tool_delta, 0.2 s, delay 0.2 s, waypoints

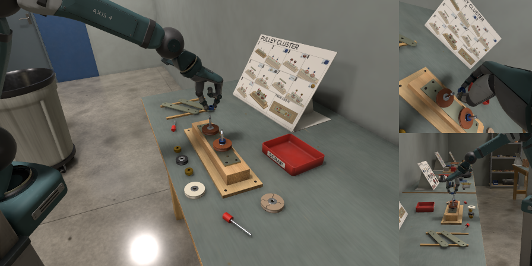R 12 343 741, 0 100 0, 91 0 42, 5, tips 15 33 124, 16 62 125, 7 45 62. Base. Camera 505, -3 51 86, 100 7 0

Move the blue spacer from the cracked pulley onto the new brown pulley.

R506499519500500500495t501510498i501490497m500500500 B500500501
